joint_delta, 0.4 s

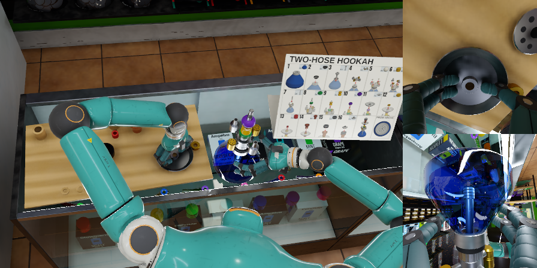R joints 62 56 -52 117 102 -36 -118, 408 32 88, 9 91 -41, -100 8 -2, 88, tips 0 -52 146, 12 59 147, -12 46 147. L joints 113 76 -111 120 -78 65 21, 385 247 13, 1 0 -100, 79 -61 1, 35, tips 0 26 129, 12 -25 130, -12 -27 131. Torso joints 487. Base. Camera -257 95 1190, 54 6 -84, 22 -97 7

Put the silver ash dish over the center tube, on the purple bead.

R499496493496495496498485t500523499i500483501m500482498 L497497500496497497500492t500494501i500504501m500506500 B500500500
